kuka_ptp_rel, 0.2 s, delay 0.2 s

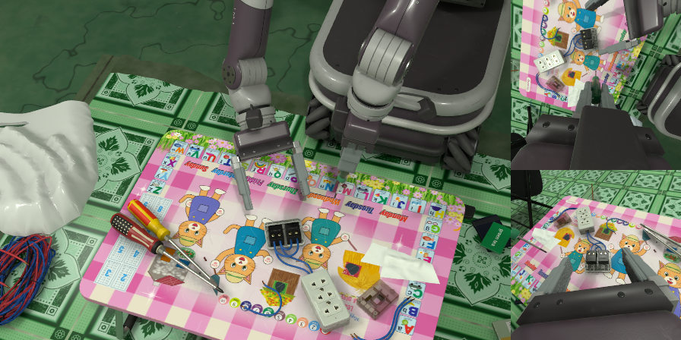R joints 4 44 73 35 -61 -36 -151, 601 -111 333, 66 47 -59, 59 -81 1, 92. L joints -16 44 31 53 13 45 -75, 567 5 439, 8 -19 -98, -99 -14 -5, 18. Torso joints 256. Camera 1347 202 1429, -56 -26 -78, -34 94 -7

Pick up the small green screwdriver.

R: PTP_REL {A1 -0.24, A2 0.34, A3 -0.19, A4 -0.19, A5 0.09, A6 0.45, A7 0.03}
L: PTP_REL {A1 -1.74, A2 0.70, A3 -0.80, A4 -0.62, A5 -2.61, A6 1.50, A7 0.62}
L: GRIP(0.2)
